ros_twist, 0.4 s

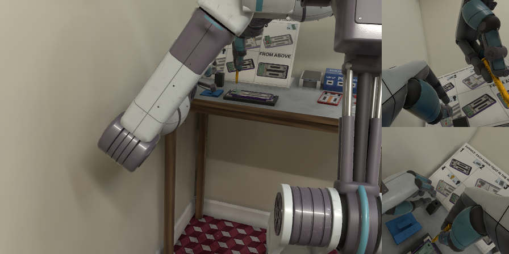R 635 250 935, 8 2 -100, 96 27 8, 0, tips 22 46 153, 24 69 155, 9 56 79. L 707 349 908, 88 -31 -36, -41 -10 -91, 0, tips 22 -45 154, 25 -71 155, 9 -55 93. Base. Camera -817 214 1254, 92 13 -37, 15 -99 3

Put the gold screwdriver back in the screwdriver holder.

right_twist: {linear: {x: 0.001, y: -0.002, z: -0.001}, angular: {x: 0.00, y: 0.01, z: -0.32}}
right_gripper: {position: 0.000}
right_thumb: {thumb_x: 0.000, thumb_y: 0.000, thumb_z: 0.000}
right_index: {index_x: 0.000, index_y: 0.000, index_z: 0.000}
right_middle: {middle_x: 0.000, middle_y: 0.000, middle_z: 0.000}
left_twist: {linear: {x: 0.000, y: 0.000, z: 0.000}, angular: {x: 0.00, y: 0.00, z: 0.00}}
left_gripper: {position: 0.001}
left_thumb: {thumb_x: 0.000, thumb_y: 0.000, thumb_z: 0.000}
left_index: {index_x: 0.000, index_y: 0.000, index_z: 0.000}
left_middle: {middle_x: 0.000, middle_y: 0.000, middle_z: 0.000}
cmd_vel: {linear: {x: 0.000, y: 0.000}, angular: {z: 0.000}}
